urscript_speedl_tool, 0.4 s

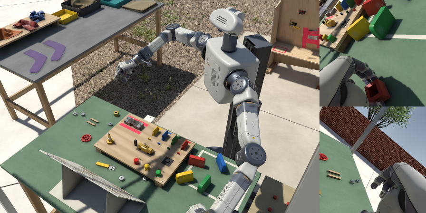R -263 1006 1420, -43 87 -24, -76 -50 -43, 28, tips 15 17 125, 15 77 126, 6 43 74, -10 40 66, -21 40 59. L 135 1149 594, 0 100 0, 32 0 -95, 32, tips 15 -23 124, 23 -70 126, 6 -71 125, -10 -40 66, -22 -39 60. Base. Camera 2013, -2 65 76, 100 3 0

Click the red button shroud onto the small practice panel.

speedl(in_tool([0.000, 0.000, 0.000, 0.00, 0.00, 0.00]), a=5) # right
rq_move(180) # right
set_thumb([0.000, 0.000, 0.000]) # right
set_index([0.000, 0.000, 0.000]) # right
set_middle([0.000, 0.000, 0.000]) # right
set_ring([0.000, 0.000, 0.000]) # right
set_little([0.000, 0.000, 0.000]) # right
speedl(in_tool([0.000, -0.001, -0.011, 0.00, 0.00, 0.00]), a=5) # left
rq_move(212) # left
set_thumb([0.002, -0.017, -0.004]) # left
set_index([0.000, 0.003, -0.002]) # left
set_middle([0.000, 0.000, -0.001]) # left
set_ring([0.000, 0.000, -0.005]) # left
set_little([0.001, 0.001, -0.003]) # left
set_base([0.000, 0.000, 0.000])
